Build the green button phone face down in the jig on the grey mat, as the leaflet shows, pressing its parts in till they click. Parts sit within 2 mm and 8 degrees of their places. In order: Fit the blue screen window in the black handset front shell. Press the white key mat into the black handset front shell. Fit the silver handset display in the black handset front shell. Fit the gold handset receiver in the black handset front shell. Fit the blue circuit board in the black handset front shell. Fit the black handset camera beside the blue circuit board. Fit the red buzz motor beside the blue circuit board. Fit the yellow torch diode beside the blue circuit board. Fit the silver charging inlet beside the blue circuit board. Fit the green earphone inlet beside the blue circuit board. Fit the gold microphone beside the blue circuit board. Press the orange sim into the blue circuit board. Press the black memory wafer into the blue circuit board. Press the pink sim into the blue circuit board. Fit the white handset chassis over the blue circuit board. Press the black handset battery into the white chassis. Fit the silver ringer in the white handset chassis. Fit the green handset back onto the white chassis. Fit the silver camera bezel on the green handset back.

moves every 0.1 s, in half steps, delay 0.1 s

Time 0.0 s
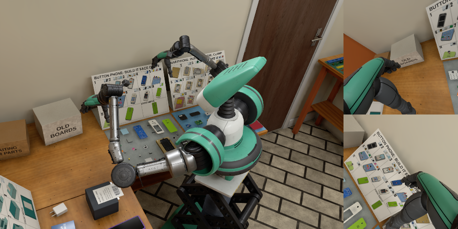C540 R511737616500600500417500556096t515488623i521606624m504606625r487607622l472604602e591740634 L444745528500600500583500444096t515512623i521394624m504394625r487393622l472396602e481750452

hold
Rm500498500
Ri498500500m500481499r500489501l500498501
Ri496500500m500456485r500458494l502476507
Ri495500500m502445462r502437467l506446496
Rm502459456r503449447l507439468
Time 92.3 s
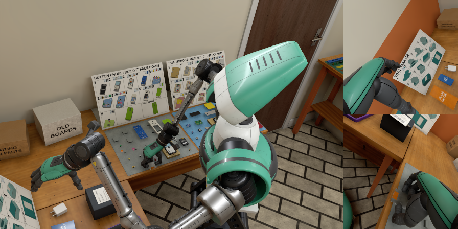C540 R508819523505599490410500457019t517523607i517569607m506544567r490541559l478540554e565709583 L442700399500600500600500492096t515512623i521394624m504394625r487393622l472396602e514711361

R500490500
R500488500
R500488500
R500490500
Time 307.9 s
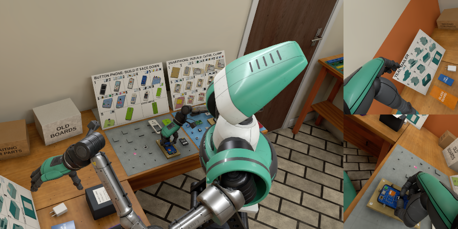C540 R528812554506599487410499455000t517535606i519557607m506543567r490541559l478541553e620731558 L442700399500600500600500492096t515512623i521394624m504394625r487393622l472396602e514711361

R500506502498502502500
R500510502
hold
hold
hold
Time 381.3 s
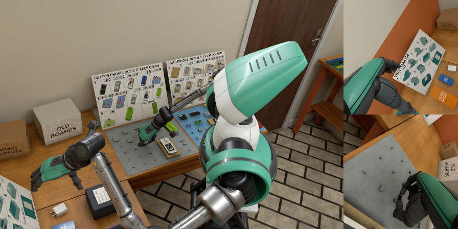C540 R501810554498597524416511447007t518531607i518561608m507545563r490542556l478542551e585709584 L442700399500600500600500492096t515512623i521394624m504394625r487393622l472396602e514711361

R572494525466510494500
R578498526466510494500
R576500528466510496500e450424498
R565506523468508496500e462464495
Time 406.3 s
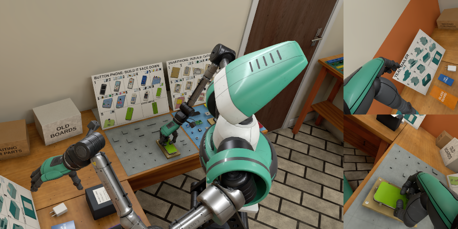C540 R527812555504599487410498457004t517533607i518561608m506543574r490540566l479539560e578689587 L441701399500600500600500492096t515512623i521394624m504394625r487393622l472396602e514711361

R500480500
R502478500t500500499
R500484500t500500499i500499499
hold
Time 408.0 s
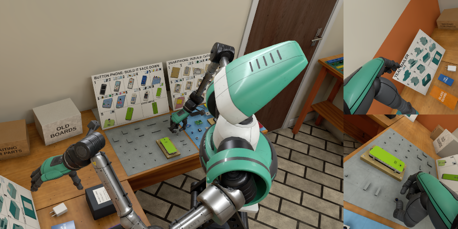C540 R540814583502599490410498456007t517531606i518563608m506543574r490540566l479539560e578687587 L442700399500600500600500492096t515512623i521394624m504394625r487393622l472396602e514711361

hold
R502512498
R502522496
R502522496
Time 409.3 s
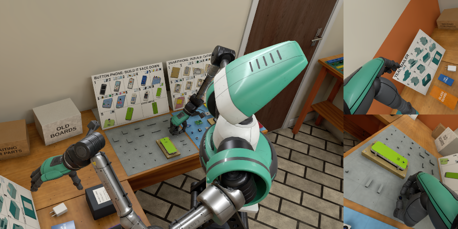C540 R540818583502600491410498456003t517534606i518560608m506543574r490540566l479539560e579691587 L442700399500600500600500492096t515512623i521394624m504394625r487393622l472396602e514710361

Ri501495500
Rt500498500i500499500
Rt500500498i500498498m500500499r500500499l500500499
Rt501503497i501497497m500500497r500500497l501500497
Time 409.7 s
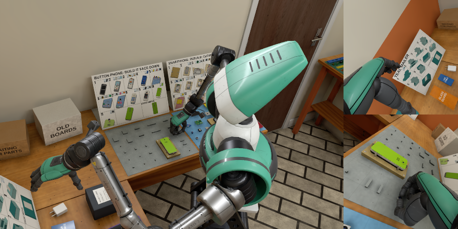C540 R540817583502600491410498456000t517535607i519557608m506543574r490540566l479539560e579691587 L441700399500600500600500492096t515512623i521394624m504394625r487393622l472396602e514711361

Rt501505498i501495498
Rm500500497r500500497
Rm500500497r500500497l501500497
Rm500500497
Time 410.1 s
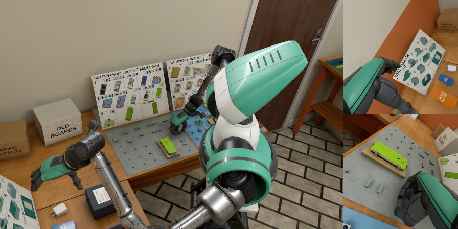C540 R540818583502600491410498456000t518535606i519556608m506544571r490540563l479539557e579691587 L442700399500600500600500492096t515512623i521394624m504394625r487393622l472396602e514710361

Rm500500497r500500497
R500498500m500500497r500500497l500500498
hold
R500496500i501495497m500500497r500501498l500501498
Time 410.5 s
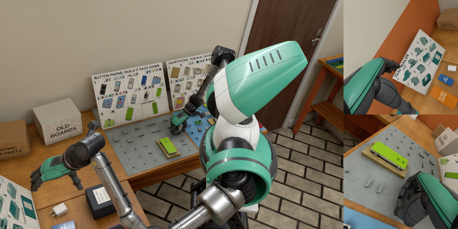C540 R540817583502600491410498456000t518535607i519556608m506544567r491540559l479539554e579691587 L442700399500600500600500492096t515512623i521394624m504394625r487393622l472396602e514711361

R500494500
R500490500
R500490500m500501498r499501499l500501499
R500490500
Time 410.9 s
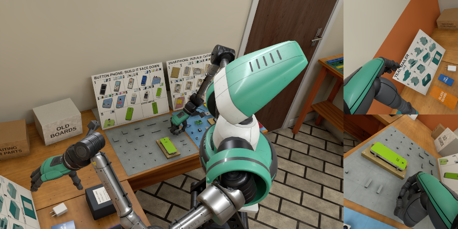C540 R540816583502600491410498456000t518535607i519556608m506544564r491540558l479540552e578689587 L442700399500600500600500492096t515512623i521394624m504394625r487393622l472396602e514710361

R500490500
R500490500r500501499l500501499
hold
R500496498
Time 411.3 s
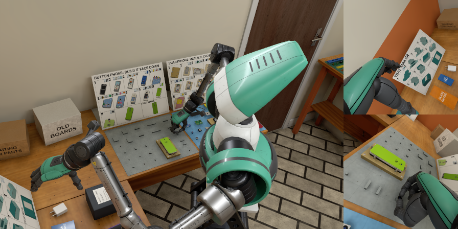C540 R540814583502600491410498456001t518535607i519556608m506545563r490541557l478541551e578687587 L442700399500600500600500492096t515512623i521394624m504394625r487393622l472396602e514710361

Rr500502499
hold
R500500500
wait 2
R498498498
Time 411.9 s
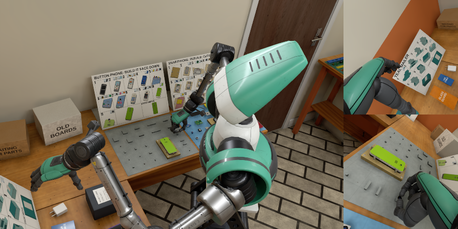C540 R540814583502600491410498456001t518535607i519556608m506545563r490543556l478542551e578687587 L442700399500600500600500492096t515512623i521394624m504394625r487393622l472396602e514711361

R496494498
R496490496
R494488496
R492488493
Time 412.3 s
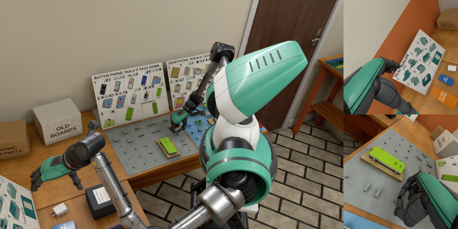C540 R540812582502600491410498456001t518534607i519556608m506545563r490543556l478542551e577685586 L442700399500600500600500492096t515512623i521394624m504394625r487393622l472396602e514710361

R491488489
R489488487
R485488485
R481490483
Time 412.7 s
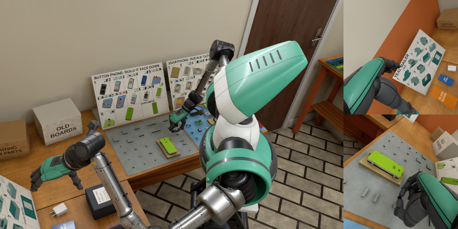C540 R537810580502600491410498456001t518534607i519556608m506545563r490543556l478542551e576683586 L442700399500600500600500492096t515512623i521394624m504394625r487393622l472396602e514710361

R478492478500500502500
R474494476
R474496476
R474498474
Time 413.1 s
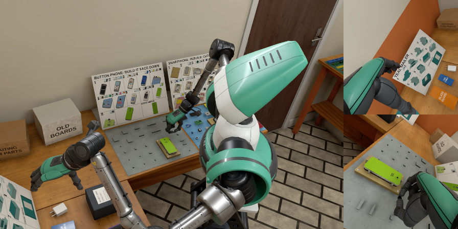C540 R532809575502600491410497456001t518534607i519556608m506545563r490543556l478542551e576682586 L442700399500600500600500492096t515512623i521394624m504394625r487393622l472396602e514710361

R474498474
R474500474
R476500476
R478500478
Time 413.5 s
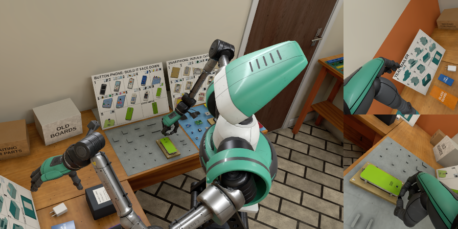C540 R527809570502600491410497456001t518534607i519556608m506545563r490543556l478542551e576683586 L442700399500600500600500492096t515512623i521394624m504394625r487393622l472396602e514710361

R481500481
R483502485
R485504487
R489506489
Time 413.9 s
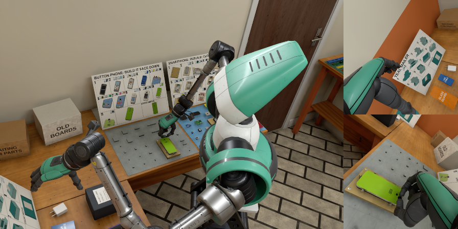C540 R523809566502600491410497456001t518534607i519556608m506545563r490543556l478542551e576686587 L442700399500600500600500492096t515512623i521394624m504394625r487393622l472396602e514710361

R491504491
R492504493498498500500
R494502496
R498502498500500500500
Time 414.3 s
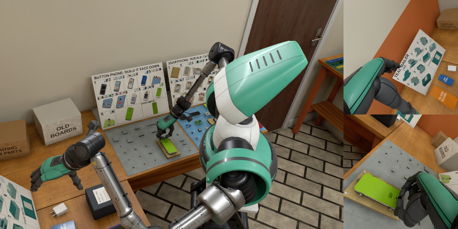C540 R522810565502599490411497455001t518534607i519556608m506545563r490543556l478542551e577688587 L442700399500600500600500492096t515512623i521394624m504394625r487393622l472396602e514711361

R498500498
hold
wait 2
R500502500
R500506500
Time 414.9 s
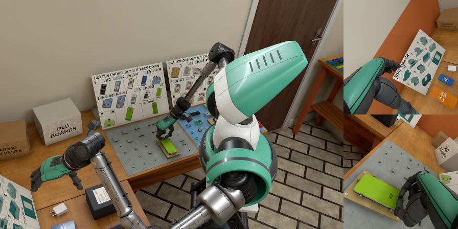C540 R521810564502600490411497455001t518534607i519556608m506545563r490543556l478542551e577688587 L442700399500600500600500492096t515512623i521394624m504394625r487393622l472396602e514710361

hold
R502504498
hold
hold
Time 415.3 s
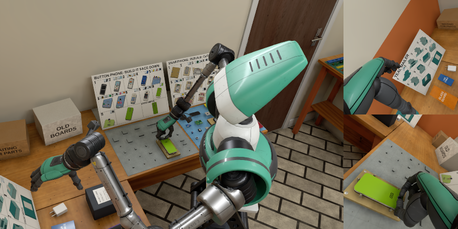C540 R522812564502600490411497455001t518534607i519556608m506545563r490543556l478542551e577689587 L442700399500600500600500492096t515512623i521394624m504394625r487393622l472396602e514711361

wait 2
R500500500
R500502500
hold
R500502500
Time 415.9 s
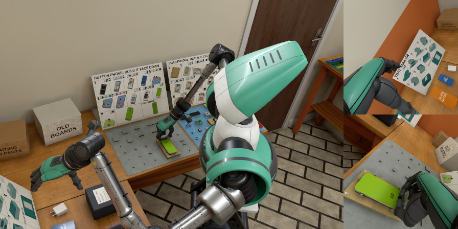C540 R522812564502600490411497455001t518534607i519556608m506545563r490543556l478542551e577690587 L442700399500600500600500492096t515512623i521394624m504394625r487393622l472396602e514711361

hold
hold
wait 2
Rt500502499i501498499
Rt500499500i500499500
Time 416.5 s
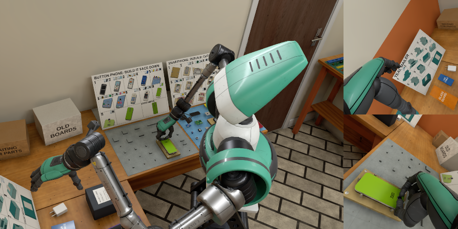C540 R522812564502600490411497455001t518534607i519556608m506545563r490543556l478542551e577690587 L442700399500600500600500492096t515512623i521394624m504394625r487393622l472396602e514711361

Ri500501500
Rt500498500i499502500
Rt500497500i499503500
Rt500496500i499504500
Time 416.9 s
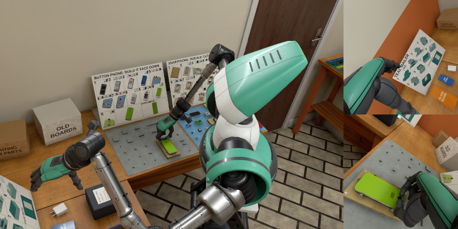C540 R522812564502600490411497455004t518533606i518558608m506545563r490543556l478542551e577690587 L442700399500600500600500492096t515512623i521394624m504394625r487393622l472396602e514711361

Rt500498500i500505500m500499505r500499502l500499501
Ri500504500m500500506r500498506l501498505
Rm500500506r500498504l500498504
Rm500500506r500497504l501498504
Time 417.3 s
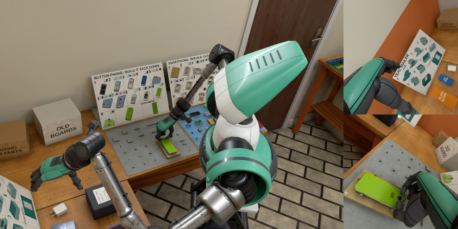C540 R522812564502600490411497455008t518531606i518563608m506544569r490541560l479540555e577690587 L442700399500600500600500492096t515512623i521394624m504394625r487393622l472396602e514710361

R500498500m500499505r500498504l501498503
R500494500
R500490500m500500502l500500502
R500488500r500500502
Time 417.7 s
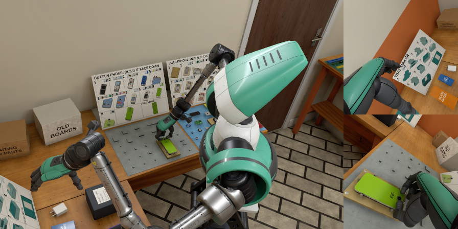C540 R522811564502600490411497455007t518531606i518563608m506543574r490539564l479538558e577689587 L442700399500600500600500492096t515512623i521394624m504394625r487393622l472396602e514711361

R500490500
Rr500501501l500501501
Rr500501501
hold
hold
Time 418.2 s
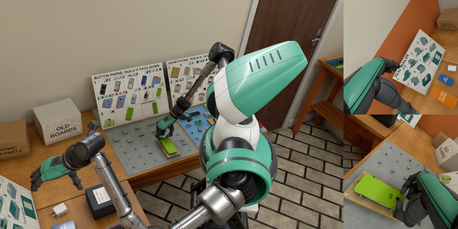C540 R521810564502600490411497455008t518531606i518563608m506544574r490540566l479539559e577688587 L442700399500600500600500492096t515512623i521394624m504394625r487393622l472396602e514711361

R500496500496500498500t500505500i500495500
R500492500494502496500
R500496502494502496500i501495500
R500506500t500502500i501495500
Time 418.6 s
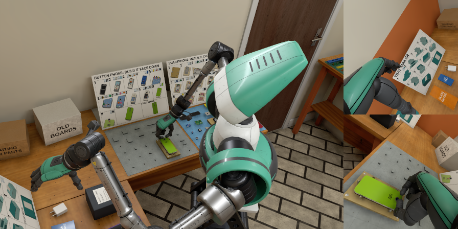C540 R522809564504599487410498456001t518535607i518558608m506544574r490540566l479539559e576687587 L442700399500600500600500492096t515512623i521394624m504394625r487393622l472396602e514710361

R500512500i501495500
R500512500t500501500i500495500
R502510500t500502500i500496499
R500508500t500503500
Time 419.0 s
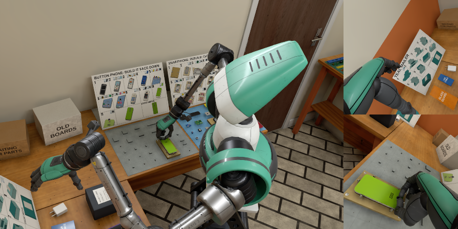C540 R522811565504599487410498456000t518537607i519553608m506544574r490540566l479539559e576690587 L442700399500600500600500492096t515512623i521394624m504394625r487393622l472396602e514711361

R500506500t500504500
R500506500t500504500i500499500
Rt500504500
hold
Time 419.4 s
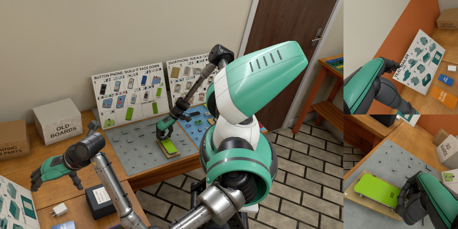C540 R522812565504599487410498456000t518540606i519552607m506544574r490540566l479539559e577691587 L442700399500600500600500492096t515512623i521394624m504394625r487393622l472396602e514710361

R500498500t500501499i500498499
R500492498t501508495i501492495m500500498r500500498l500500498
R500488498t502514491i503486491m500500497r500500497
R500484500t503515490i502485490r500500498l501500498
